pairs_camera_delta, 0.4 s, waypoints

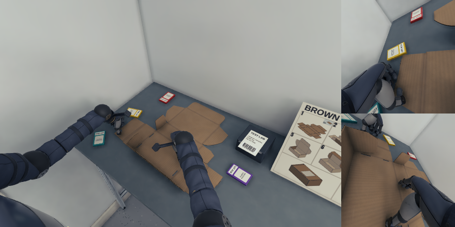R 30 163 966, 9 69 72, -20 -69 69, 96, tips 15 -11 122, 21 106 124, 3 106 125, -13 107 122, -28 104 102. L -254 85 1106, 8 79 61, -4 61 -79, 15, tips 17 -27 106, 17 -69 107, 7 -44 74, -10 -40 66, -22 -39 59. Base. Camera 1655, -9 -71 -69

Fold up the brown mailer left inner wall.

R: position x=+2 y=+18 z=+10 rotation rx=-1.8 ry=-0.2 rz=+0.1 grip=-10 thumb thumb_x=+3 thumb_y=+2 thumb_z=+0 index index_x=+0 index_y=+0 index_z=+0 middle middle_x=+3 middle_y=-5 middle_z=+1 ring ring_x=+0 ring_y=+0 ring_z=+0 little little_x=+0 little_y=+0 little_z=+0 | L: position x=+7 y=+3 z=-2 rotation rx=-2.3 ry=+1.6 rz=+0.0 grip=-1 thumb thumb_x=+0 thumb_y=+0 thumb_z=+0 index index_x=+0 index_y=+2 index_z=+1 middle middle_x=+0 middle_y=+0 middle_z=+0 ring ring_x=+0 ring_y=+0 ring_z=-1 little little_x=+0 little_y=+0 little_z=+0 | base forward=+0 left=+0 turn_left=+0.0
